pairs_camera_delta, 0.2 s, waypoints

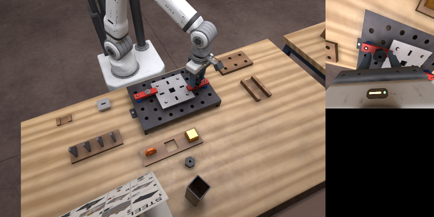R 146 -120 833, 5 55 83, -70 61 -36, 49. Base. Camera 1522, -5 -55 -83

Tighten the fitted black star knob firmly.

position x=+0 y=+0 z=+0 rotation rx=+0.0 ry=+0.0 rz=+0.1 grip=-14
